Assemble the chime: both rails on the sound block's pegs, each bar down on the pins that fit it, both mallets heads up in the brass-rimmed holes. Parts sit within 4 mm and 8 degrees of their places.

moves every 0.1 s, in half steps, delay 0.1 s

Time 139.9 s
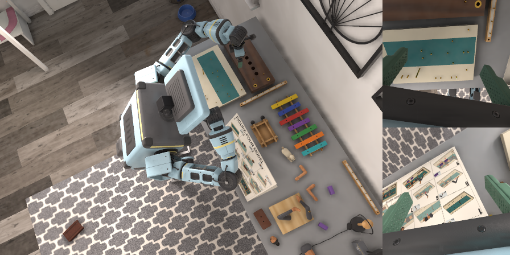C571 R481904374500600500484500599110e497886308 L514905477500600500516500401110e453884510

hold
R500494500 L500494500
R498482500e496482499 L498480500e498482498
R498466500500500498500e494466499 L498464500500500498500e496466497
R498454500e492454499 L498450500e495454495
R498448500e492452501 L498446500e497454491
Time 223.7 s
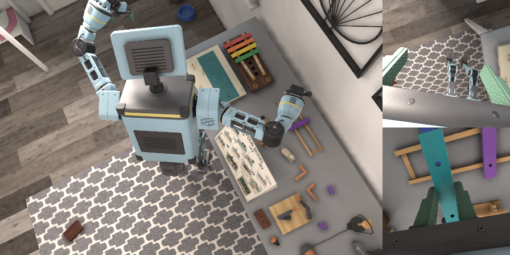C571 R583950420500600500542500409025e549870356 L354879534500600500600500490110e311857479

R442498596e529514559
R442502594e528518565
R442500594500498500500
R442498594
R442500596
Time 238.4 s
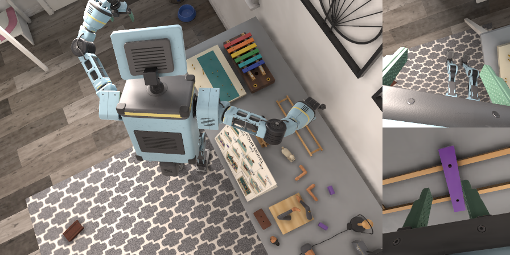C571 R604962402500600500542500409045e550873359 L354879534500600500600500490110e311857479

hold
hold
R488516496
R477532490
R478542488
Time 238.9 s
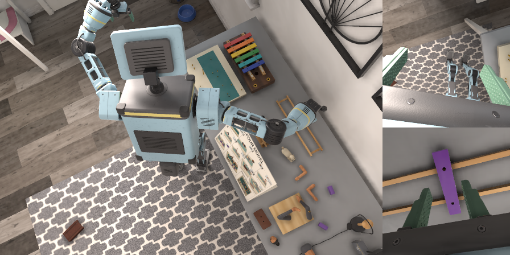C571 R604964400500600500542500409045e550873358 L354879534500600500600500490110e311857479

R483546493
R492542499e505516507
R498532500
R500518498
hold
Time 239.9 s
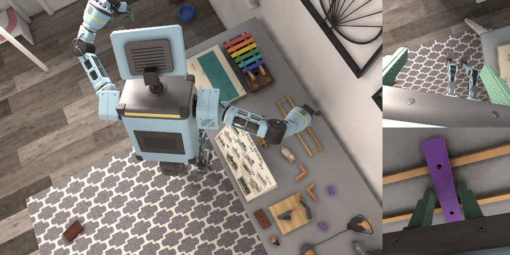C571 R601975398500600500542500409028e551876360 L354879534500600500600500490110e311857479

R500496500
R500480500
R500460500
R500454500500500500490
R500458500
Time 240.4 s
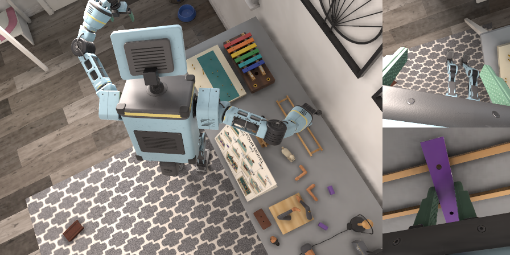C571 R601971398500600500542500409025e550874358 L354879534500600500600500490110e311857479

R500474500
hold
hold
hold
hold
hold
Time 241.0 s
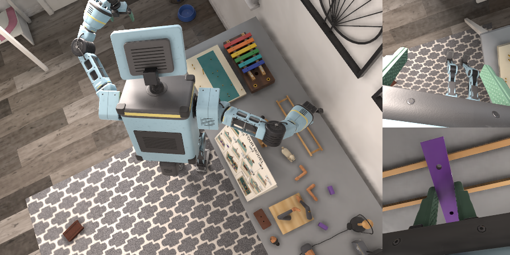C571 R601965398500600500542500409025e549872356 L354879534500600500600500490110e311857479

R487492518e498502498
R474480538
R460468556
R450462571
R442460582e506492513
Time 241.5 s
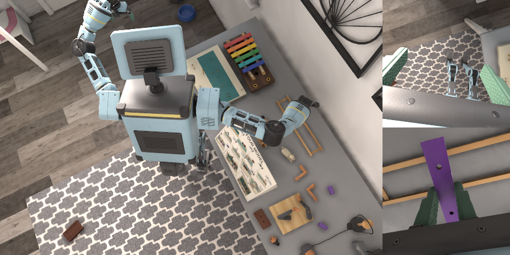C571 R594960408500600500542500409025e549870356 L354879534500600500600500490110e311857479

R440460583e509500518
R439464587500498500500e514502527
R439472587e519506535
R437482589e521512546
R435490591e522516554
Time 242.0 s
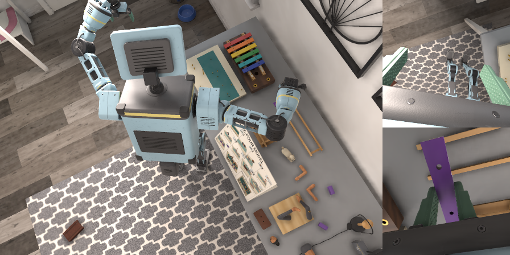C571 R578951431501600500542500409025e552869362 L354879534500600500600500490110e311857479

R434498593
R436498593
R435500591
R435500591
R437498591
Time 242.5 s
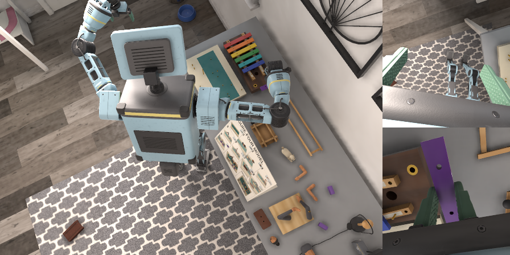C571 R560950457501600500542500409025e558875380 L354879534500600500600500490110e311857479

R439500589
R439504587
R445510578
R465522551
R484532524
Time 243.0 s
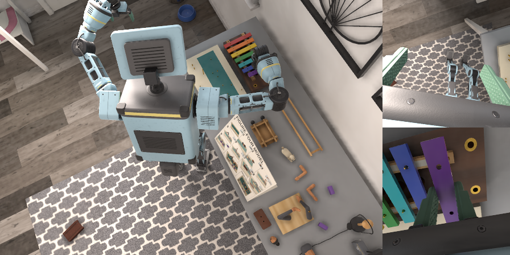C571 R544952480500600500543500409025e559883404 L354879534500600500600500490110e311857479

R495522507
hold
R500500498
hold
hold
hold
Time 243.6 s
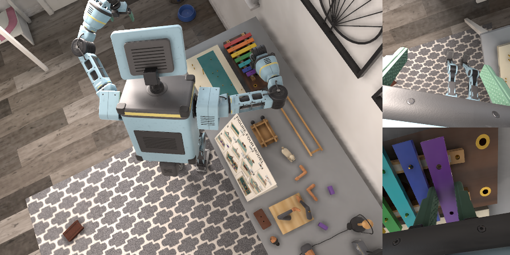C571 R543956481500600500542500409025e559885407 L354879534500600500600500490110e311857479

R500502500500498502500
R500506500
R500510500500500500500
R502512502e499496504
R502514502
R500514500
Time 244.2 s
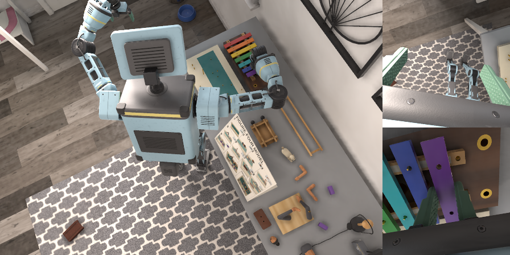C571 R543958481500600500543500410025e558885408 L354879534500600500600500490110e311857479

R498518498
R500514500
R500510500
hold
hold
